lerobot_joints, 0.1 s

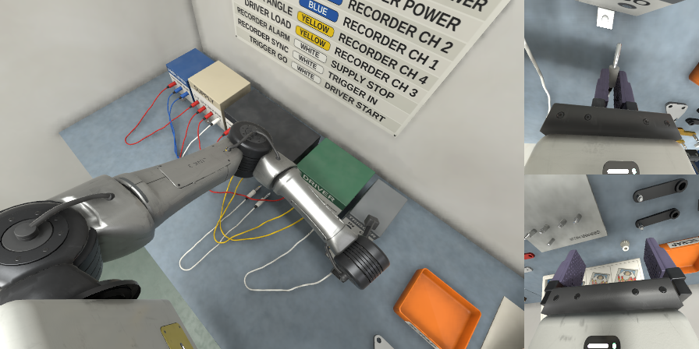R joints 8 84 -23 122 76 -81 35, 356 -446 957, 0 0 -100, 0 100 0, 94. L joints 62 15 -92 107 -130 91 98, 418 -19 879, 21 2 -98, 10 -100 0, 12. Torso joints 381. Base. Head 50 62. Camera 201 49 1511, 30 36 -88, 77 -64 0
{"right_j1.pos": 8.1, "right_j2.pos": 83.5, "right_j3.pos": -23.1, "right_j4.pos": 122.3, "right_j5.pos": 76.4, "right_j6.pos": -81.0, "right_j7.pos": 35.0, "right_grip.pos": 100, "left_j1.pos": 62.4, "left_j2.pos": 15.3, "left_j3.pos": -91.7, "left_j4.pos": 106.9, "left_j5.pos": -129.8, "left_j6.pos": 90.9, "left_j7.pos": 97.7, "left_grip.pos": 13, "t1.pos": 380.6, "forward.pos": 0.0, "left.pos": 0.0, "turn_left.pos": 0.0, "pan.pos": 49.9, "tilt.pos": 61.9}

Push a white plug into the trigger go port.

{"right_j1.pos": 8.1, "right_j2.pos": 83.5, "right_j3.pos": -23.1, "right_j4.pos": 122.3, "right_j5.pos": 76.4, "right_j6.pos": -81.0, "right_j7.pos": 35.0, "right_grip.pos": 100, "left_j1.pos": 62.5, "left_j2.pos": 15.3, "left_j3.pos": -91.6, "left_j4.pos": 106.6, "left_j5.pos": -129.7, "left_j6.pos": 90.8, "left_j7.pos": 97.4, "left_grip.pos": 0, "t1.pos": 380.6, "forward.pos": 0.0, "left.pos": -0.1, "turn_left.pos": 0.0, "pan.pos": 49.9, "tilt.pos": 61.9}
